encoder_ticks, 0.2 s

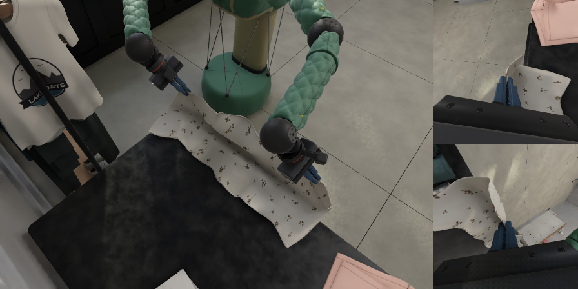R joints 91 -11 -80 45 120 -78 -29, 850 411 948, -32 57 -75, -92 0 40, 3. L joints 96 54 -91 43 49 -104 -116, 841 924 959, -31 57 -76, 93 -1 -38, 3. Torso joints 497. Camera 1302 956 1680, -41 -36 -84, -68 74 2
3080,1922,1134,2558,3418,1155,1720,3,3144,2667,1017,2535,2606,859,726,3,497

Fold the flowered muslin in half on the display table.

3075,1921,1138,2554,3424,1147,1724,0,3142,2666,1015,2534,2605,854,722,0,497
